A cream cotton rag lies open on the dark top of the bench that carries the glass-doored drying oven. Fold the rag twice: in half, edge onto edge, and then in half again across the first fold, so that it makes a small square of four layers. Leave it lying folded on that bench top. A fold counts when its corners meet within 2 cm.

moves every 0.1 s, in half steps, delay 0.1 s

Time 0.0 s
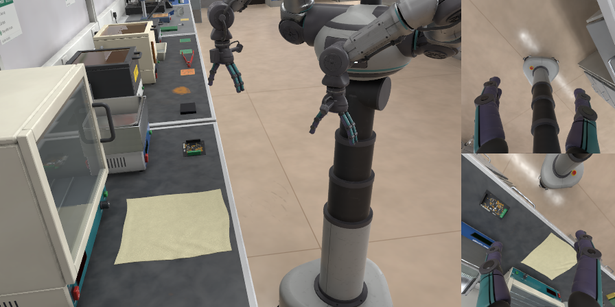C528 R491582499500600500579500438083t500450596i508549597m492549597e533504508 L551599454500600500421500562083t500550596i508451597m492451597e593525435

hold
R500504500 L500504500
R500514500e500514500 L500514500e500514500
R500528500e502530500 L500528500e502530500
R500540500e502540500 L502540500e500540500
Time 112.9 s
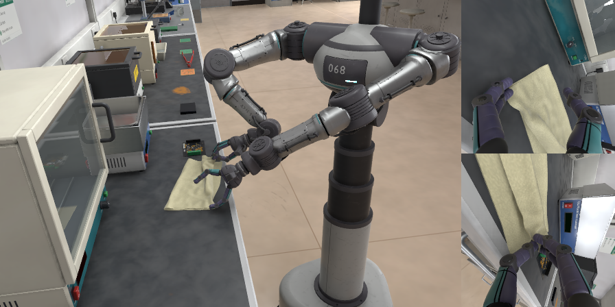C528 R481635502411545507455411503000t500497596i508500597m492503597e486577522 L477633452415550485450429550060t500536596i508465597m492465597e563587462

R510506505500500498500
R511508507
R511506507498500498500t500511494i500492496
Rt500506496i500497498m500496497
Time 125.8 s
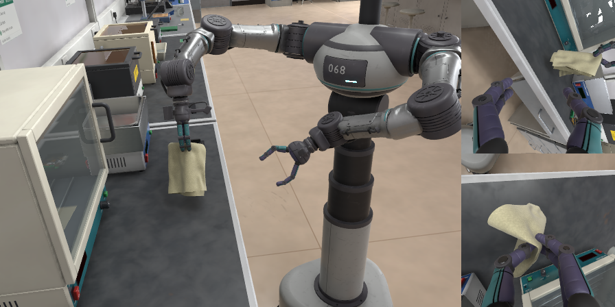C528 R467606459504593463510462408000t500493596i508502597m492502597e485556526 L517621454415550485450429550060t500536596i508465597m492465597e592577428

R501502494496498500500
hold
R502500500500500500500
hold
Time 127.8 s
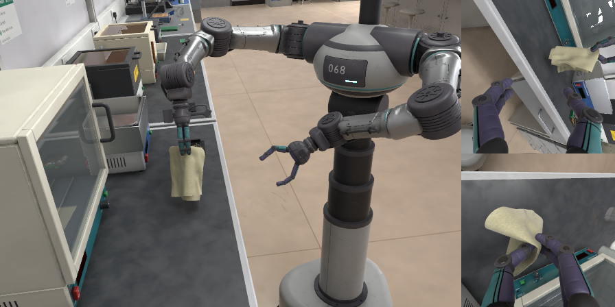C528 R467607458505591460511459409000t500493596i508502597m492502597e485557526 L517621454415550485450429550060t500536596i508465597m492465597e592577428

hold
hold
hold
hold
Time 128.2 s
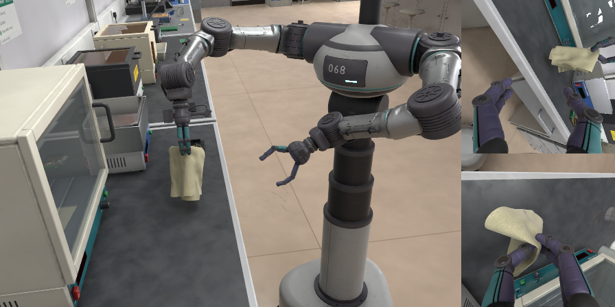C528 R467607458505591460511459409000t500493596i508502597m492502597e485557526 L517621454415550485450429550060t500536596i508465597m492465597e592577428

hold
Rt500512494
R502500500e505482494
Ri500491495e507472489
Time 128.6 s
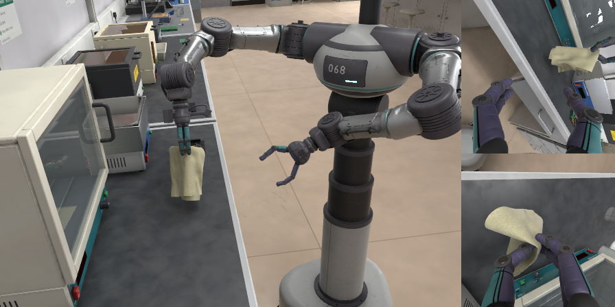C528 R467607458505591460511459409000t500493596i508502597m492502597e485557526 L517621454415550485450429550060t500536596i508465597m492465597e592577428

Re511466487
Rm500491496e512468481
Re514470481
Re516470480
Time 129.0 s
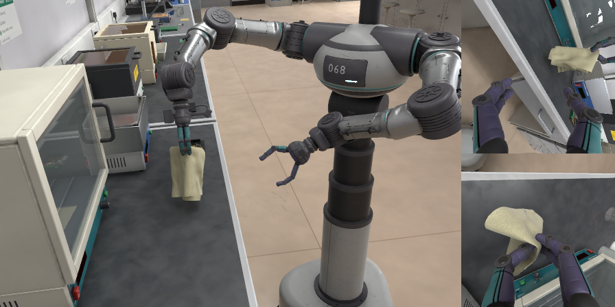C528 R467607458505591460511460409000t500493596i508502597m492502597e487550523 L517621454415550485450429550060t500536596i508465597m492465597e592577428

Re516474478
Rt500511495e516476478
Re517480476
Rm500492496e519482476
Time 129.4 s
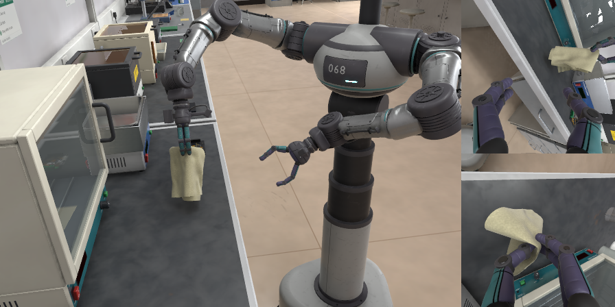C528 R467607458505591460511460409000t500493596i508502597m492502597e491544518 L517621454415550485450429550060t500536596i508465597m492465597e592577428

Re519484476
R500498500e519486474
R496500500500494504500e516492480
R492500501501482510500
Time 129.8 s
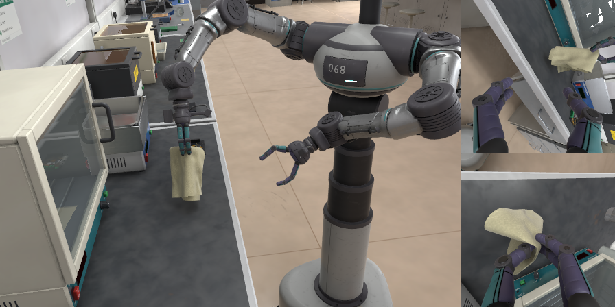C528 R467607458505591460511460409000t500493596i508502597m492502597e495540513 L517621454415550485450429550060t500536596i508465597m492465597e592577428

R488500503504466519500
R481500506505454527500
R477502506507448531500
R475502506507444531500
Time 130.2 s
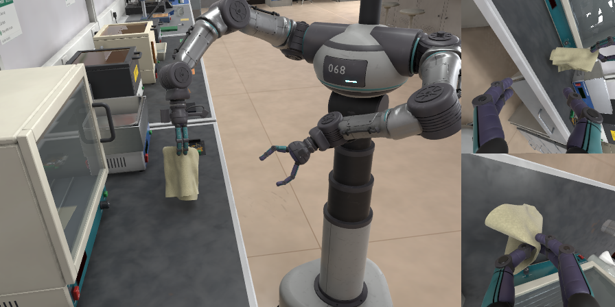C528 R464607458501593463537465414000t500493596i508502597m492502597e495541512 L517621454415550485450429550060t500536596i508465597m492465597e592577428

R475500506509442529500
R475500506509444529500
R476502504509444529500
R477502506511442527500i500491496
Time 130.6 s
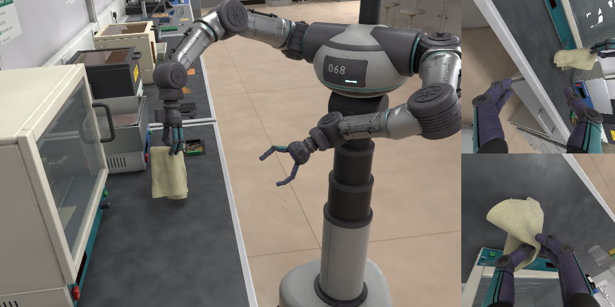C528 R458607459495594467575482437000t500493596i508502597m492502597e494544512 L517621454415550485450429550060t500536596i508465597m492465597e592577428

R477500506513442527500
R475502506513442527500
R476502504513442526500
R475502506516442524500
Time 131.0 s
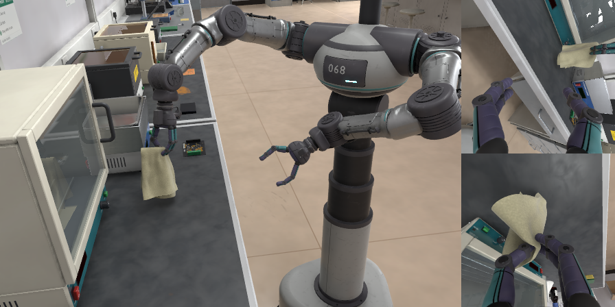C528 R452608461488596473598507480000t500493596i508502597m492502597e493549511 L517621454415550485450429550060t500536596i508465597m492465597e592577428

R475500506518442524500
R478500504518442524500
R477502506518442522500
R475502506518442520500
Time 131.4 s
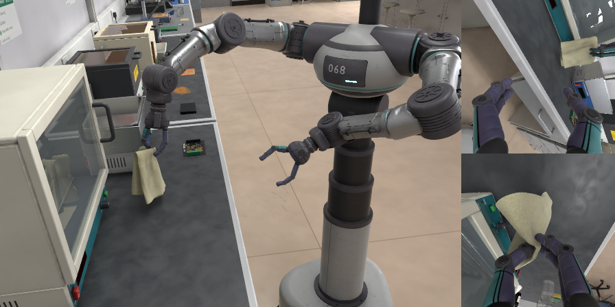C528 R447608462482596478596522519000t500493596i508502597m492502597e493552509 L517621454415550485450429550060t500536596i508465597m492465597e592577428

R483508508514452524500m500492496
R497522512505466529500
R514532518493480529500
R530540523485492529500
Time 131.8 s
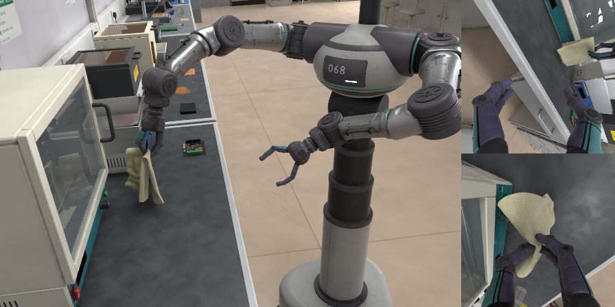C528 R444611463472594480577534553000t500493596i508502597m492502597e492552510 L517621454415550485450429550060t500536596i508465597m492465597e592577428

R541544528479498526500
R547544531479500524500
R547540535479500524500e589502395
R543534535479500524500e586532402
